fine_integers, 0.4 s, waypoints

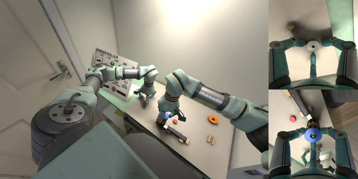R 393 131 955, 0 0 -100, -56 83 0, 46, tips 0 -31 146, 27 15 146, -27 15 146. L 477 307 859, 0 0 -100, -17 99 0, 49, tips 0 33 134, 28 -16 133, -28 -16 134. Base. Camera 85 58 1439, 50 47 -72, 69 -73 0
39312,13117,95483,9170,-30012,-1,4583,0,-3130,14626,2667,1515,14610,-2669,1531,14615,47736,30671,85896,2669,-31290,28,4929,0,3296,13386,2817,-1647,13331,-2798,-1622,13359,0,0,0

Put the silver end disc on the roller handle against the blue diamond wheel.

39280,13089,94750,9163,-30023,-7,3131,0,-1856,14221,1040,571,13964,-1048,571,13969,47732,30694,84893,2662,-31295,68,5032,0,3288,13386,2923,-1642,13423,-2795,-1579,13375,3,21,4
